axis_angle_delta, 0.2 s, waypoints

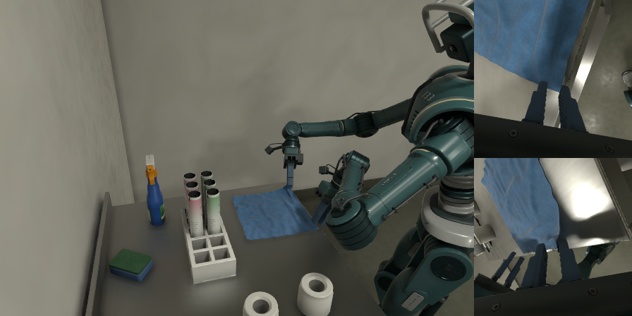R 477 86 37, -29 66 -69, 27 -63 -72, 18. L 324 229 30, 32 32 -89, -63 -63 -45, 18. Camera 131 1067 668, 44 -77 -46, -86 -50 0

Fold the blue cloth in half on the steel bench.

right position: -0.3 -1.2 1.5; rotation: -0.16 -0.96 -0.24 4.2
left position: -0.3 -0.3 2.3; rotation: -0.71 0.36 0.60 5.8
